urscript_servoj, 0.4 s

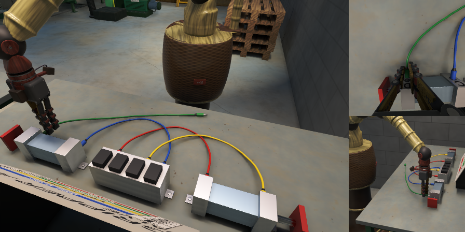R joints 46 57 14 55 0 55 -27, 568 -559 54, -1 1 -100, 34 94 1, 12. Torso joints 307. Camera 1090 -160 518, -78 3 -63, 3 100 2
servoj([0.8066, 0.9943, 0.2429, 0.9558, 0.0025, 0.9538, -0.4636])
rq_move(232)
set_torso([0.307])

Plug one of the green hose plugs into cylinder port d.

servoj([0.8007, 1.0263, 0.2230, 0.9155, 0.0033, 0.9765, -0.4569])
rq_move(255)
